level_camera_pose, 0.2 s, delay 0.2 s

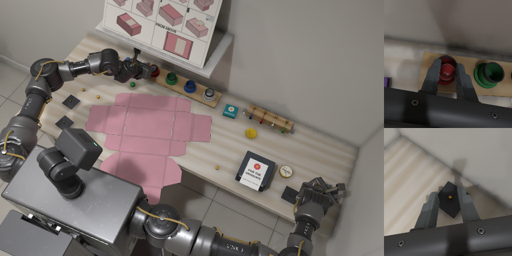R 568 1294 453, 67 67 30, 41 0 -91, 31. L -154 1280 1032, 41 64 65, 84 0 -54, 24. Camera 2138, 2 87 49, 100 -3 0
R642824363567567530541500409031 L461820508541564565584500446024

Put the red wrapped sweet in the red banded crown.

R642823363 L462821510541564565584500446021
